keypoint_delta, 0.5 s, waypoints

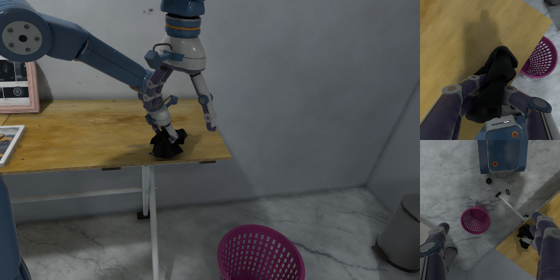R -37 250 499, 0 100 0, -85 0 52, 126, tips 0 -75 146, 12 74 147, -12 74 147. L -92 503 797, 26 93 26, 72 -1 -70, 3, tips 0 15 142, 12 -6 146, -12 -4 142. Camera 1316, 5 53 85, 100 -10 0

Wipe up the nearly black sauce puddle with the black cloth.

R500500500500500500500500500 L501513496501499505507499499t500473485i500526485m500515491
